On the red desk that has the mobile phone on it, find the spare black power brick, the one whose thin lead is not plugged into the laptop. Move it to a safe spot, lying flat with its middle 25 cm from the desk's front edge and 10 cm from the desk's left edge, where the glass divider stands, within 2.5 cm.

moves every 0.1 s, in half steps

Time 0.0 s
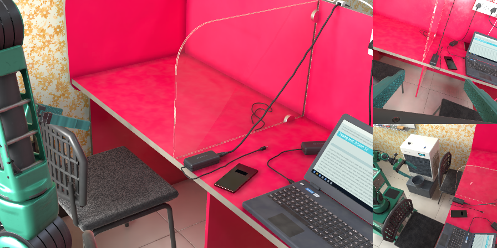C529 R440686578570546555567487427128e421592482

R499498497
R507496510
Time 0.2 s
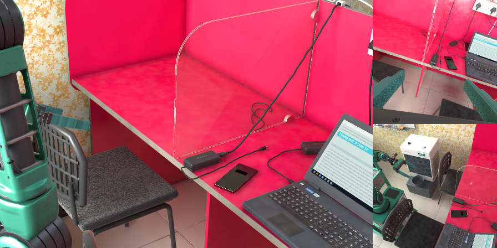C529 R441686578569546555567487427128e421591482

R520494524
R538494543501502503500
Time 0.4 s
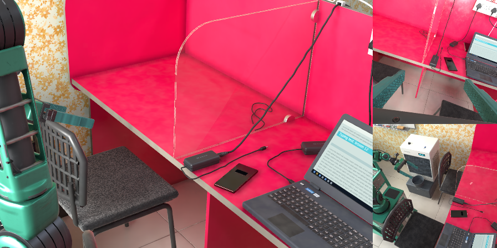C529 R443686582570546555567487426128e421591482

R555494559500504504492
R568500569500504504500
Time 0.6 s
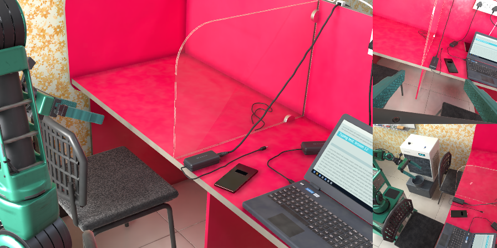C529 R450686589570548553565488425128e422592484

R577508573500502504483
R579518568502502505500
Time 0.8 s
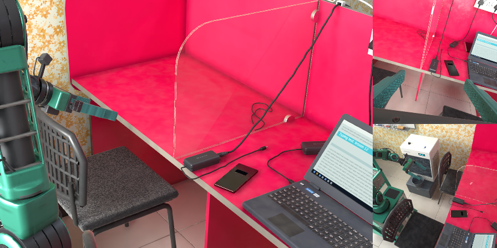C529 R458687597570549553565489424114e422592487

R579526563502504505475
R578534556501504507500
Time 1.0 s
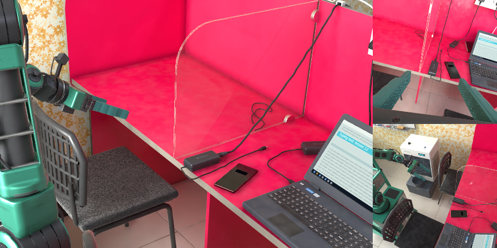C529 R467690603570550551563491423103e420593491

R579544554501504507492e476518568
R577548549501504507500e474522578
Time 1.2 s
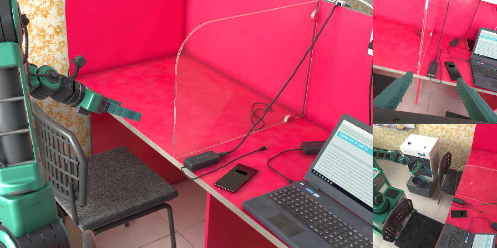C529 R475695609569552550562493422095e418594497

R572552549501504507491
R574556546501504507500
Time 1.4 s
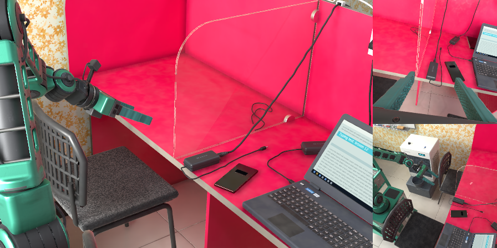C529 R483701614569553549560494421086e416596504

R571562547501504507492
R572564545501504507500
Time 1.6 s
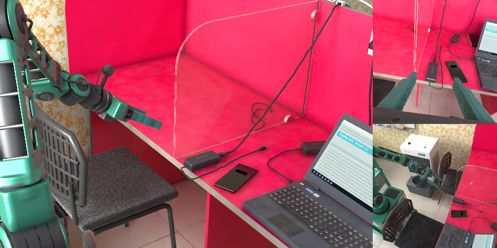C529 R491708619569555548559496419078e415599512

R574566546501504507496
R571566542501504507500
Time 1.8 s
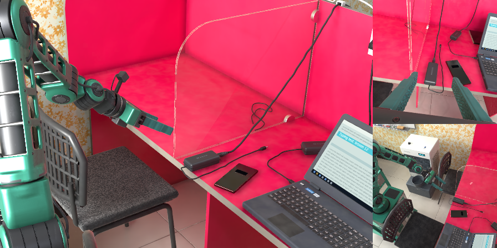C529 R499715624568556546558497418074e415603522

R565568542499502506500
R564572543499502506500e521566610
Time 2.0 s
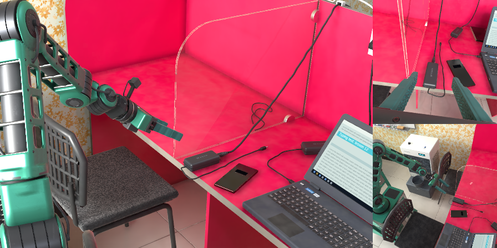C529 R506722628568558545557498418074e416608531

R559574544499502506500
R554572541500502504500
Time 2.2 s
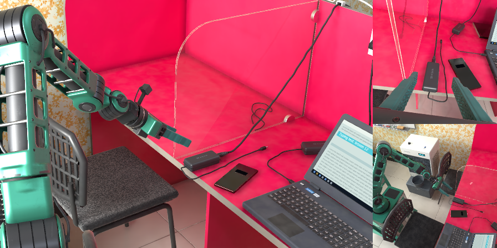C529 R513730633567559544556499417074e417614540

R548566539
R538554537
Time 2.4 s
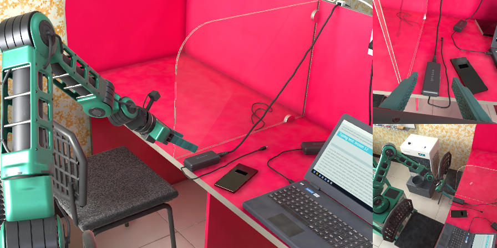C529 R518737637567560544555499417074e420620548

R530540531502500501500
R516522518
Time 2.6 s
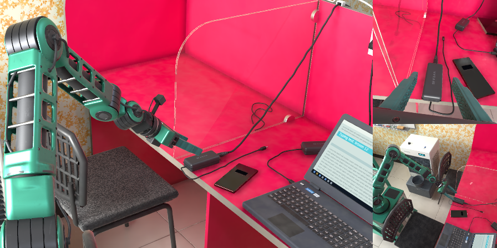C529 R521740640567560544555500417074e422624553

R505508504
hold
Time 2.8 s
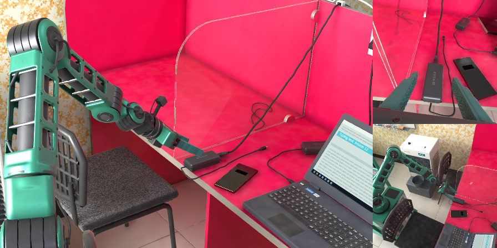C529 R521741641567560544555500417074e422625554

hold
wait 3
R496494498
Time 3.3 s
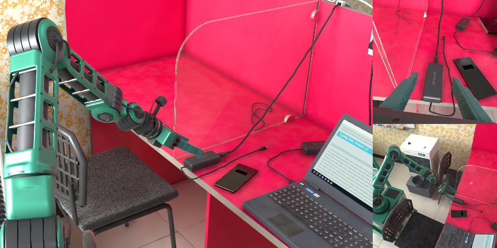C529 R521741641567560545555500417074e422625554

hold
hold
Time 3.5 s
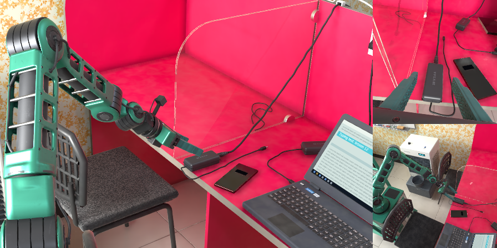C529 R521741640567560545555500417074e422625554

R498498499
hold
R499500502500500500503
R512514512
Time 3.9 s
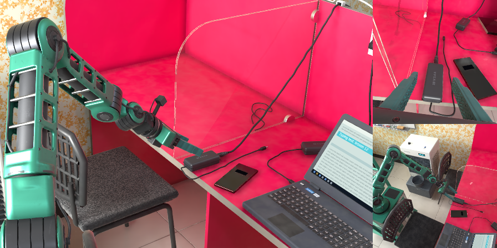C529 R521741641567560545555500417074e422625554

R528532521
R539548526
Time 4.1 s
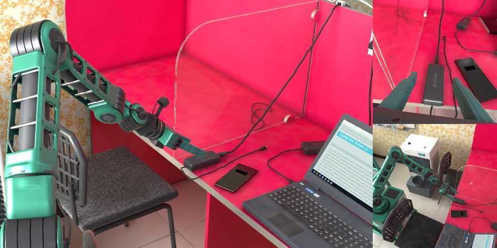C529 R524744643567560544555500417077e424628557

R540550524501498498488
R531546518
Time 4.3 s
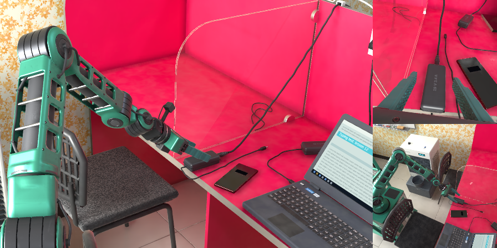C529 R528750646567559545556500417077e427633562

R519534511
R508516506
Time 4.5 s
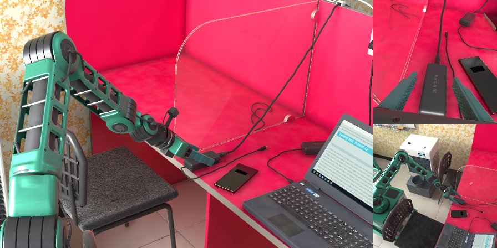C529 R530754647567559545556500417077e428637565

R502504501
hold
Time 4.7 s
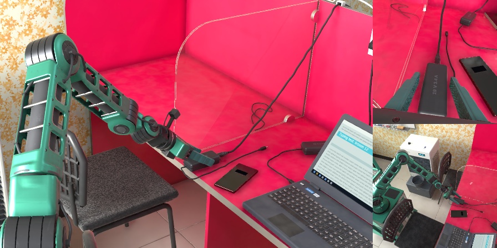C529 R531755647567559545556500417065e429638566

R496498498500500500473
hold
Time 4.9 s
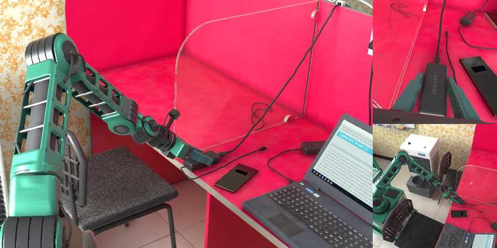C529 R531755647567559545556500417049e429638566

hold
hold
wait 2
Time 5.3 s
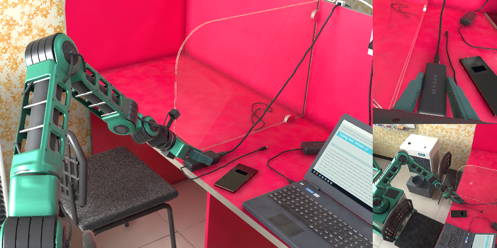C529 R531755647567559545556500417049e429638566

R520498509
R543498521
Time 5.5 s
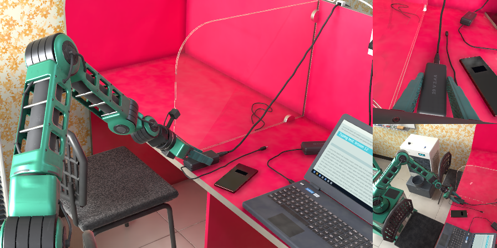C529 R532755648567559545556500417049e429638566

R562498532
R568500539
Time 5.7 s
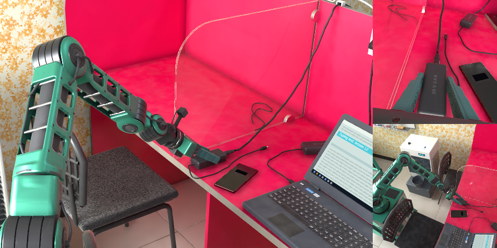C529 R539755652567559545556500417049e434641568

R576498540
R574498539
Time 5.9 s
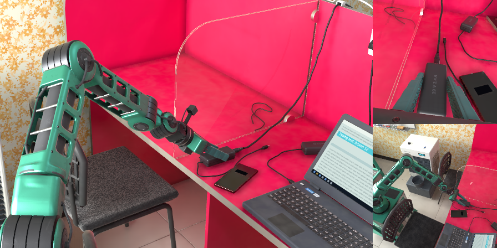C529 R546755656567559545556500417049e439644570

R574500539
R571500538
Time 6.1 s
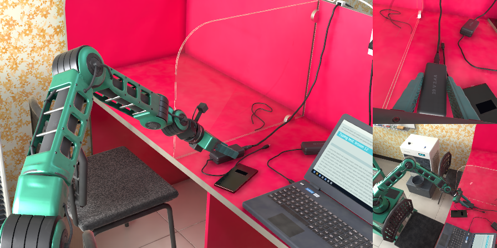C529 R554755660567559545556500417049e444648572

R563500535
R555500529
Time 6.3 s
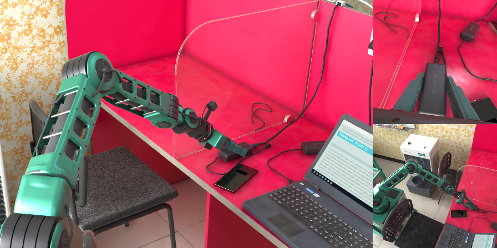C529 R562755664567559545556500417049e450652573

R543500521
R530500516
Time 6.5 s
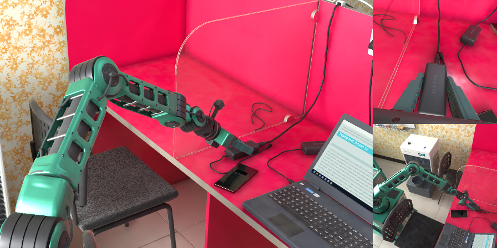C529 R567755667567559545556500417049e453655574

R514500508
hold
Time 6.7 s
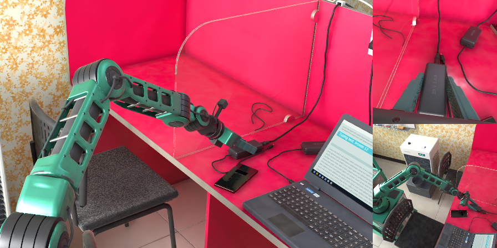C529 R569755668567559545556500417049e455657575

hold
R498500499
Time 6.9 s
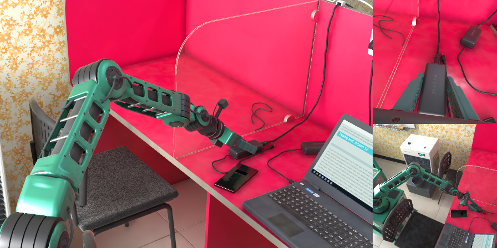C529 R569755668567559545556500417049e455657575

hold
hold
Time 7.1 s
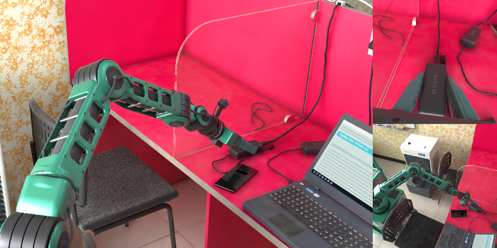C529 R569755668567559545556500417049e455657575

hold
R498500499500500500522
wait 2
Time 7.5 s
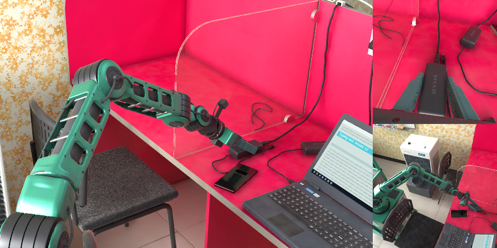C529 R569755668567559545556500417049e455657575

hold
hold
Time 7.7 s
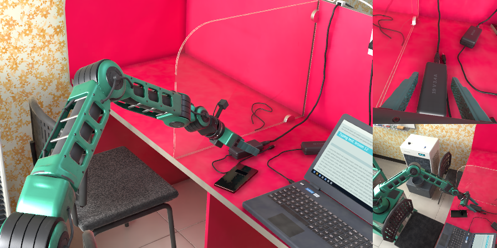C529 R569755668567559545556500417071e455657575

hold
R496494498
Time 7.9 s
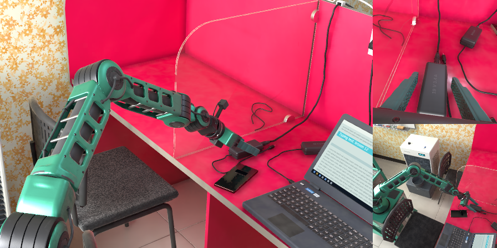C529 R569755668567559545556500417071e455657575

R490476493
R482450486
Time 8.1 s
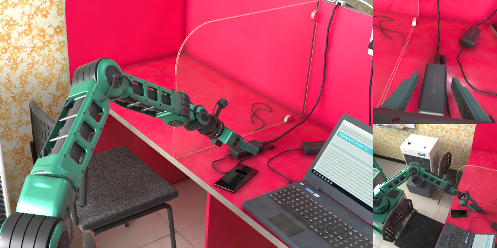C529 R568752667567559545556500417071e455656574

R471424476
R461416465
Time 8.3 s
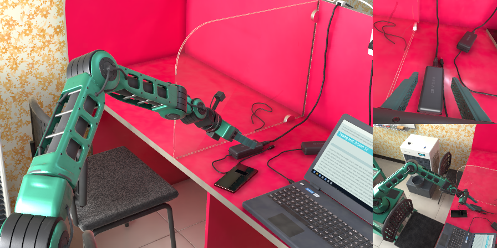C529 R565745665567559545556500417071e452650572

R451412457
R449418453
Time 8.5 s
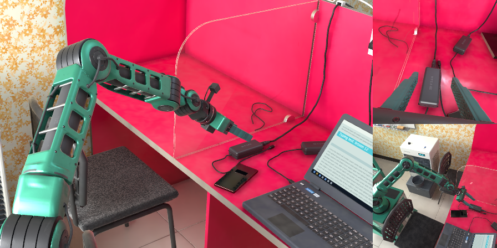C529 R560736660567559546556500417071e447641567

R451432457
R460446463
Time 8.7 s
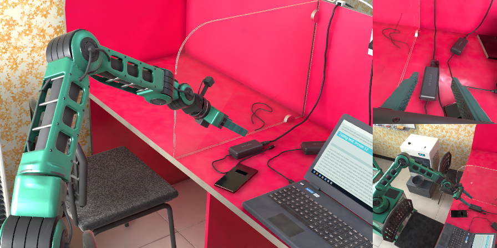C529 R555729656567559546556500417071e443634562

R474464475
hold
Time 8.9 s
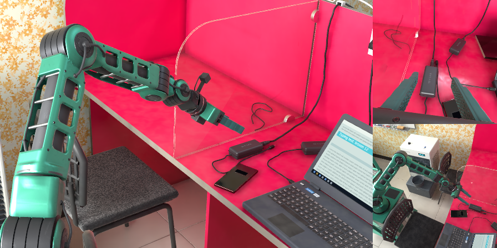C529 R553727654567559545556500417071e440630559

hold
hold
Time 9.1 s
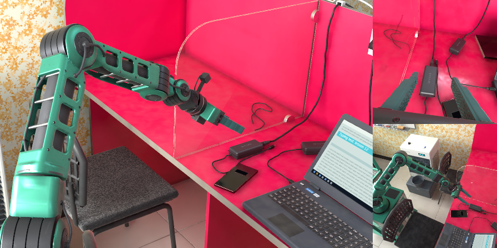C529 R553727654567559545556500417071e440630559

hold
hold
R496496498
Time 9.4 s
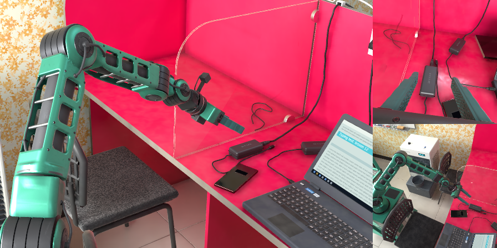C529 R553727654567559545556500417071e440630559

hold
hold
